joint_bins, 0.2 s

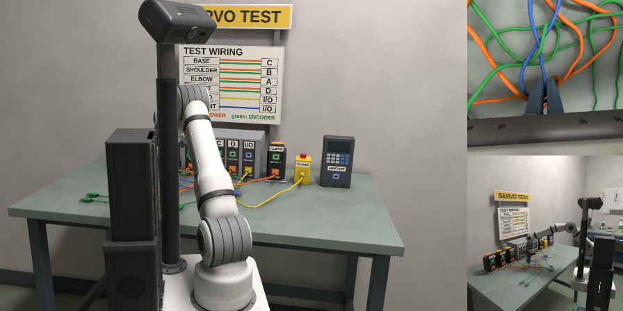R joints -106 39 74 8 64 117, -145 618 66, -13 3 -99, -24 -97 0, 5. Torso joints 386. Base. Camera -16 -860 557, 11 96 -27, 99 -10 2

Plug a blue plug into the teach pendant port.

128 128 128 128 128 128 15 128 128 128 128
